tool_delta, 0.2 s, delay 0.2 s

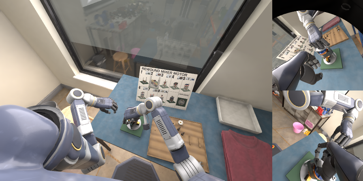R -32 630 259, 0 100 -1, -100 0 10, 0, tips 10 38 106, 26 54 108, 7 45 72, -10 41 64, -22 40 58. L -159 610 319, 20 98 3, -97 21 -13, 19, tips 15 -30 125, 21 -64 125, 4 -65 126, -12 -65 122, -28 -67 109. Base. Camera 764, 0 77 63, 100 0 0

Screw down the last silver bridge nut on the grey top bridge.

R500500500t506503497i497496498m500500499r500500499l500500500 L500500500t500500500i500500500m500500501r500500500l500500500 B500500500
